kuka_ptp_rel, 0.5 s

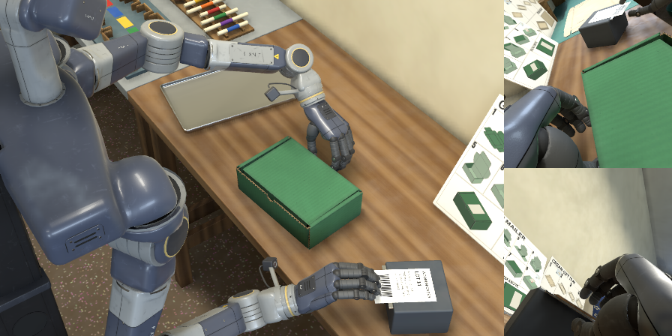R joints -29 -21 16 89 -125 -60 132, 453 -318 77, 81 -51 -29, 25 -16 96, 25, tips 15 27 125, 21 67 125, 4 67 125, -12 68 122, -27 70 109. L joints 12 74 -93 32 -46 65 108, 598 15 53, -17 -19 -97, -21 97 -15, 40, tips 15 -19 124, 21 -74 125, 4 -74 125, -12 -75 122, -27 -77 109. Torso joints 595. Base. Camera -173 -942 1259, 37 61 -70, 84 -55 -3

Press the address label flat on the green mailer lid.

R: PTP_REL {A1 -0.28, A2 1.71, A3 2.34, A4 -1.29, A5 -1.06, A6 1.89, A7 1.06}
R: GRIP(14.9)
R: SET_thumb({thumb_x 0.1, thumb_y 3.5, thumb_z -0.2})
R: SET_index({index_x 0.0, index_y -4.3, index_z 0.1})
R: SET_middle({middle_x 0.0, middle_y -5.5, middle_z 0.0})
R: SET_ring({ring_x 0.0, ring_y -4.4, ring_z 0.0})
R: SET_little({little_x 0.0, little_y -4.3, little_z 0.0})
L: PTP_REL {A1 0.04, A2 0.01, A3 -0.01, A4 0.08, A5 -0.01, A6 -0.03, A7 0.03}
L: GRIP(39.9)
